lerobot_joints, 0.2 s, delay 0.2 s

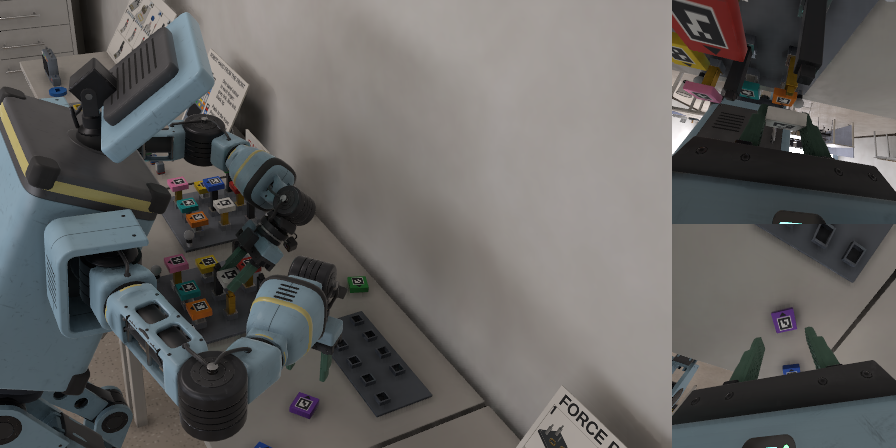R joints 111 86 -85 128 89 -90 4, 369 -399 103, 0 0 -100, 61 -79 0, 57. L joints 113 -5 -95 73 -48 95 78, 335 -98 112, -71 1 -70, -1 -100 0, 43. Torso joints 402. Base. Camera -141 -1319 1114, 43 72 -55, 88 -48 6
{"right_j1.pos": 111.4, "right_j2.pos": 85.7, "right_j3.pos": -84.8, "right_j4.pos": 127.6, "right_j5.pos": 89.4, "right_j6.pos": -89.8, "right_j7.pos": 3.9, "right_grip.pos": 52, "left_j1.pos": 113.1, "left_j2.pos": -4.9, "left_j3.pos": -94.9, "left_j4.pos": 73.3, "left_j5.pos": -48.2, "left_j6.pos": 94.7, "left_j7.pos": 77.6, "left_grip.pos": 39, "t1.pos": 402.4, "forward.pos": 0.0, "left.pos": 0.0, "turn_left.pos": 0.0}

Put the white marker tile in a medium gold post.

{"right_j1.pos": 111.4, "right_j2.pos": 85.7, "right_j3.pos": -84.7, "right_j4.pos": 127.6, "right_j5.pos": 89.4, "right_j6.pos": -89.8, "right_j7.pos": 3.9, "right_grip.pos": 52, "left_j1.pos": 111.2, "left_j2.pos": -5.5, "left_j3.pos": -96.3, "left_j4.pos": 72.0, "left_j5.pos": -49.7, "left_j6.pos": 93.7, "left_j7.pos": 76.1, "left_grip.pos": 32, "t1.pos": 402.4, "forward.pos": 0.1, "left.pos": 0.0, "turn_left.pos": 0.0}
